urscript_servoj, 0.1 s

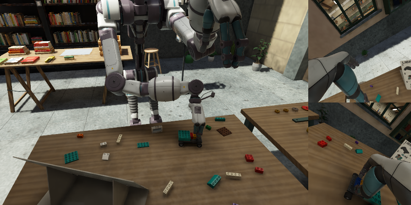R joints 49 5 -71 83 4 -93 87, 640 164 62, 1 0 -100, 93 -37 1, 12, tips 22 35 153, 23 81 154, 9 56 78. L joints 77 3 -23 75 15 -105 22, 858 43 573, 0 0 -100, -100 0 0, 119, tips 21 14 152, 30 -130 154, 6 -130 154. Torso joints 568. Base. Camera 1313 -268 723, -83 23 -52, 27 96 -1
servoj([0.8589, 0.0789, -1.2331, 1.4530, 0.0616, -1.6253, 1.5196]) # right
rq_move(228) # right
set_thumb([0.022, 0.035, 0.153]) # right
set_index([0.023, 0.081, 0.154]) # right
set_middle([0.009, 0.056, 0.078]) # right
servoj([1.3420, 0.0442, -0.3952, 1.3030, 0.2592, -1.8267, 0.3815]) # left
rq_move(0) # left
set_thumb([0.021, 0.014, 0.152]) # left
set_index([0.030, -0.130, 0.154]) # left
set_middle([0.006, -0.130, 0.154]) # left
set_torso([0.568])
set_base([0.000, 0.000, 0.0000])

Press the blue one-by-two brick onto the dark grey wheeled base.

servoj([0.8590, 0.0796, -1.2338, 1.4519, 0.0607, -1.6257, 1.5191]) # right
rq_move(255) # right
set_thumb([0.025, 0.059, 0.145]) # right
set_index([0.027, 0.057, 0.146]) # right
set_middle([0.009, 0.055, 0.079]) # right
servoj([1.3449, 0.0440, -0.3949, 1.3013, 0.2592, -1.8262, 0.3810]) # left
set_base([0.000, 0.000, 0.0002])
